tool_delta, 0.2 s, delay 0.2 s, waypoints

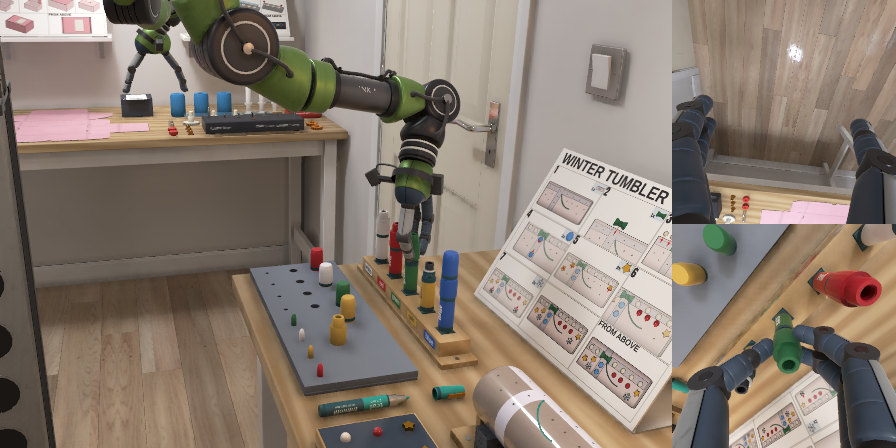R 135 420 1083, 3 100 5, 40 -6 91, 16, tips 0 -17 144, 12 17 146, -12 16 146. L -472 281 1875, 0 100 0, -93 0 -36, 126, tips 0 75 145, 12 -74 147, -12 -74 147. Base. Camera 519, 1 33 94, 100 -2 0

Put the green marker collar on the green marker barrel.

R501502502500498541486t500509497i500491497m500492497 L500499500500500500500 B500500500
